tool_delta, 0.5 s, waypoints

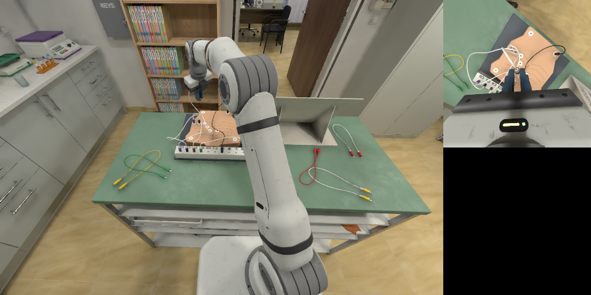R -104 440 715, -8 96 26, 79 -10 61, 11. Base. Head 0 48. Camera 690, 0 74 67, 100 0 0

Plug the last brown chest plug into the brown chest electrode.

R491538580481525557489 B500500500
